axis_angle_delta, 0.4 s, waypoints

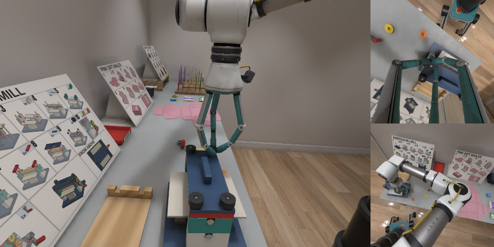R 412 -221 135, -1 0 -100, 31 95 0, 14, tips 0 -15 198, 9 0 197, -6 15 198. Base. Camera 633 127 364, -34 -86 -38, -93 35 5

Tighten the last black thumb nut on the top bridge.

position: 0.6 -0.2 2.0; rotation: 0.02 -0.03 1.00 10.7; gripper: 1.9; thumb: 0.0 -0.3 0.1; index: 0.3 0.3 0.0; middle: -0.2 0.2 0.0
base: 0.0 0.0 0.0
